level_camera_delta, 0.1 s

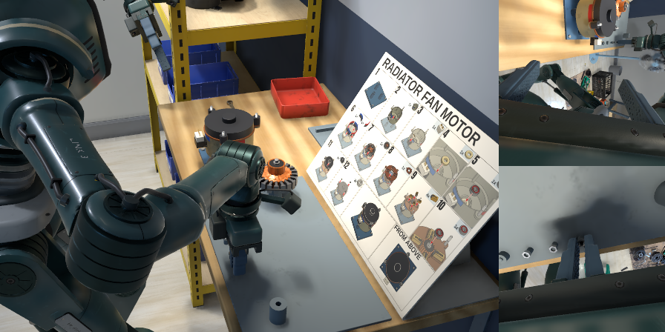R -15 680 679, -1 100 0, 27 0 -96, 9. L -202 532 1204, 41 59 -70, -5 -75 -66, 110. Base. Camera 711, 0 57 82, 100 -1 0

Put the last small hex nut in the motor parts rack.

R501501500500500500515 L500500500 B500500500
